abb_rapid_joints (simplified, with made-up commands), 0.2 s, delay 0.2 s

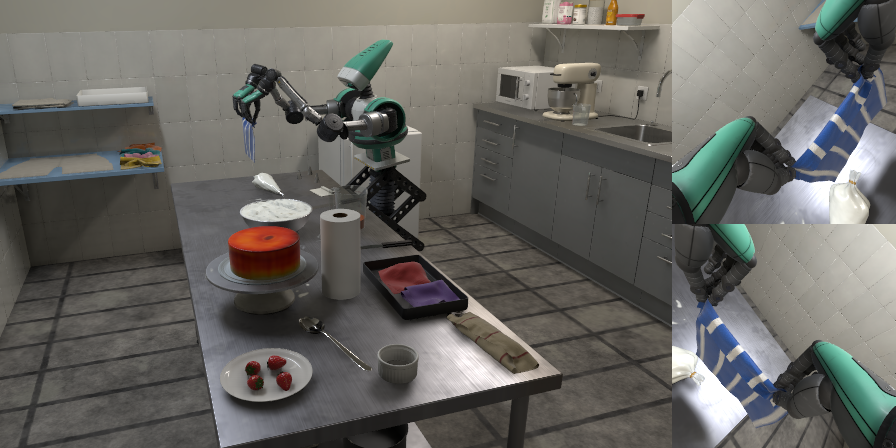R joints 91 16 -34 74 47 -99 13, 636 -96 1152, 3 1 -100, 93 37 3, 0, tips 14 37 125, 20 49 125, 4 50 125, -13 47 122, -27 49 109. L joints 94 16 -41 73 51 -97 18, 635 76 1153, 3 0 -100, -94 35 -2, 0, tips 15 -37 125, 21 -49 125, 3 -47 125, -12 -47 122, -28 -49 109. Torso joints 218. Base. Camera 1143 2637 1594, -31 -89 -34, -94 33 -1
T_ROB_R: MoveAbsJ [90.6,15.9,-34.5,73.9,47.3,-98.9,12.8], v10, fine, tool0;
T_ROB_R: g_MoveTo 0.0;
T_ROB_R: Set_thumb [14.0,37.2,124.8];
T_ROB_R: Set_index [20.4,49.2,125.3];
T_ROB_R: Set_middle [4.3,50.2,125.1];
T_ROB_R: Set_ring [-12.8,46.5,122.0];
T_ROB_R: Set_little [-27.2,48.8,109.0];
T_ROB_L: MoveAbsJ [94.1,16.2,-41.0,72.7,50.8,-96.8,17.5], v10, fine, tool0;
T_ROB_L: g_MoveTo 0.0;
T_ROB_L: Set_thumb [15.0,-37.1,124.9];
T_ROB_L: Set_index [21.4,-48.8,125.2];
T_ROB_L: Set_middle [3.2,-46.9,125.5];
T_ROB_L: Set_ring [-12.3,-47.3,121.9];
T_ROB_L: Set_little [-28.0,-49.1,109.0];
Set_torso [218.0];
Set_base [0.0,0.0,0.0];

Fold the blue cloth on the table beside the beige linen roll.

T_ROB_R: MoveAbsJ [86.6,22.9,-34.8,93.4,53.9,-106.3,23.6], v400, fine, tool0;
T_ROB_R: Set_thumb [17.2,56.9,117.0];
T_ROB_R: Set_index [19.6,38.0,120.2];
T_ROB_R: Set_middle [4.6,45.3,122.5];
T_ROB_R: Set_little [-27.9,49.5,108.9];
T_ROB_L: MoveAbsJ [89.8,21.9,-39.2,91.7,54.6,-105.1,27.1], v400, fine, tool0;
T_ROB_L: Set_thumb [16.7,-56.4,117.9];
T_ROB_L: Set_index [19.9,-38.6,121.0];
T_ROB_L: Set_middle [4.7,-42.8,122.8];
T_ROB_L: Set_ring [-12.3,-48.1,121.9];
T_ROB_L: Set_little [-27.9,-49.8,108.9];
Set_base [0.0,-0.2,0.0];
